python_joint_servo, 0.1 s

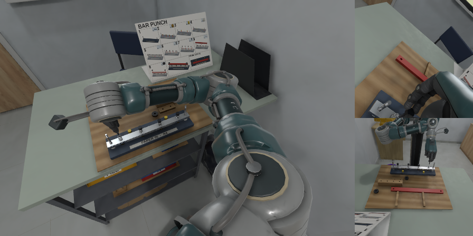R joints 64 53 -62 131 44 -104 83, 475 -158 929, 0 0 -100, 94 -34 0, 6, tips 15 35 124, 24 55 125, 6 57 126, -10 43 56, -22 42 51. Torso joints 630. Base. Camera 105 -62 1348, 43 -48 -76, -75 -67 0
arm.servo_j([1.121, 0.921, -1.083, 2.286, 0.773, -1.818, 1.454])
arm.gripper.move(0.006)
arm.move_thumb(0.015, 0.035, 0.124)
arm.move_index(0.024, 0.055, 0.125)
arm.move_middle(0.006, 0.057, 0.126)
arm.move_ring(-0.010, 0.043, 0.056)
arm.move_little(-0.022, 0.042, 0.051)
torso.move(0.630)
base.move(0.000, 0.000, 0.000)

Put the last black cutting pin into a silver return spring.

arm.servo_j([1.122, 0.922, -1.081, 2.286, 0.775, -1.817, 1.452])
arm.gripper.move(0.000)
arm.move_thumb(0.016, 0.046, 0.121)
arm.move_index(0.023, 0.050, 0.123)
arm.move_middle(0.006, 0.049, 0.123)
arm.move_little(-0.021, 0.042, 0.051)
